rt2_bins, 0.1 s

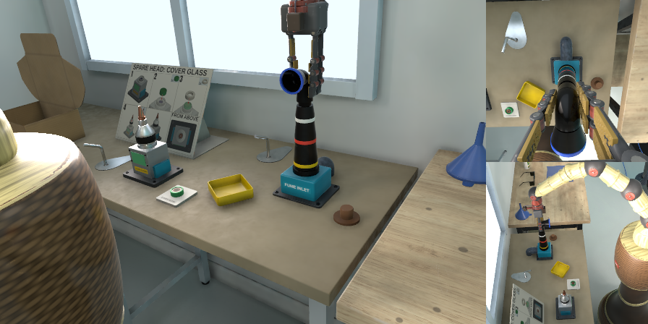R 624 -336 283, -1 0 -100, -21 -98 0, 37. Base. Camera -232 -583 515, 81 40 -43, 41 -91 -8

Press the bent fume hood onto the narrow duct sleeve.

0 128 129 125 128 128 128 216 128 128 128
